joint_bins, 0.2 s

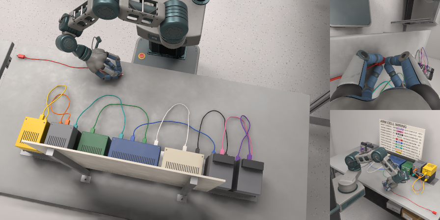R joints -26 106 59 81 -60 81 -67, 353 -152 28, 1 72 -70, 71 48 51, 11, tips 0 -20 156, 11 0 152, 0 10 152, -21 0 156. Torso joints 583. Base. Camera 927 152 1248, -33 -5 -94, -17 98 1

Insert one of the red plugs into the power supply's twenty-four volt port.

128 128 127 129 128 128 128 0 128 129 126 126 128 126 128 126 126 130 128 126 128 128 128 128
